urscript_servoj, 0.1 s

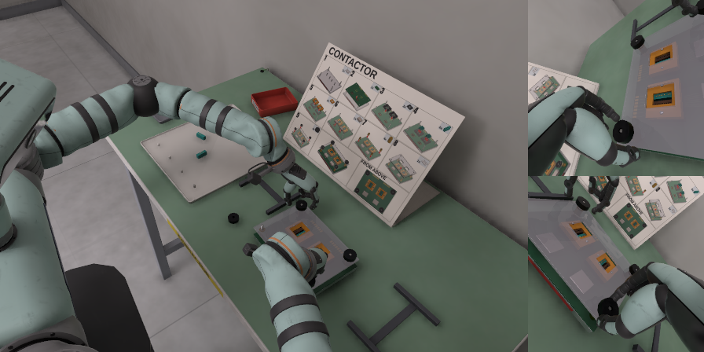R joints 73 65 -62 121 76 -86 91, 513 -154 919, 0 0 -100, 98 19 0, 13, tips 13 21 104, 12 56 105, 5 38 53. L joints 92 42 -78 80 94 -55 33, 615 21 917, 0 0 -100, -71 70 0, 27, tips 13 -12 105, 12 -66 106, 6 -36 62. Torso joints 205. Base. Camera 211 -488 1647, 36 61 -70, 86 -51 0
servoj([1.2816, 1.1311, -1.0784, 2.1145, 1.3340, -1.5004, 1.5855]) # right
rq_move(214) # right
set_thumb([0.013, 0.021, 0.104]) # right
set_index([0.012, 0.056, 0.105]) # right
set_middle([0.005, 0.038, 0.053]) # right
servoj([1.6127, 0.7251, -1.3633, 1.4027, 1.6480, -0.9654, 0.5754]) # left
rq_move(169) # left
set_thumb([0.013, -0.012, 0.105]) # left
set_index([0.012, -0.066, 0.106]) # left
set_middle([0.006, -0.036, 0.062]) # left
set_torso([0.205])
set_base([0.000, 0.000, 0.0000])

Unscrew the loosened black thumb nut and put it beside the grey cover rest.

servoj([1.2735, 1.1399, -1.0698, 2.1122, 1.3367, -1.4694, 1.5311]) # right
rq_move(255) # right
set_thumb([0.014, 0.034, 0.100]) # right
set_index([0.014, 0.043, 0.101]) # right
servoj([1.6130, 0.7248, -1.3635, 1.4030, 1.6475, -0.9657, 0.5763]) # left
rq_move(168) # left
set_base([0.000, 0.000, -0.0001])
